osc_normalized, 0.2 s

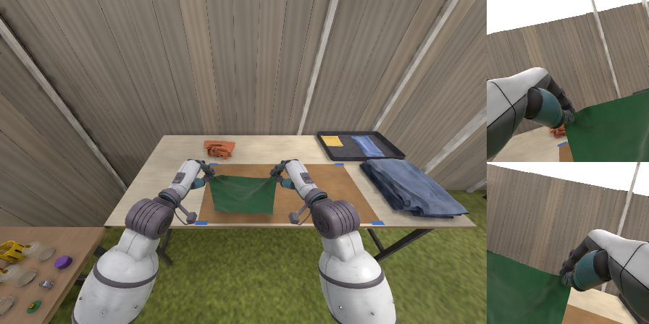R 545 -126 1100, 61 39 -68, 74 0 67, 0, tips 21 53 153, 33 64 155, 6 63 154. L 546 129 1100, 61 -39 -69, -75 0 -67, 0, tips 21 -53 153, 30 -66 156, 6 -63 155. Base. Head 0 42. Camera 118 0 1551, 74 0 -67, 0 -100 0

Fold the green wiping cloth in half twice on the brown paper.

[0.000, 0.000, 0.000, 0.000, 0.000, 0.000, 1.00, 0.000, 0.000, 0.000, 0.000, 0.000, 0.000, 0.000, 0.000, 0.000, 0.000, 0.000, 0.000, 0.000, 0.000, 0.000, 1.00, 0.000, 0.000, 0.000, 0.000, 0.000, 0.000, 0.000, 0.000, 0.000, 0.000, 0.000, 0.000, 0.000, 0.000]
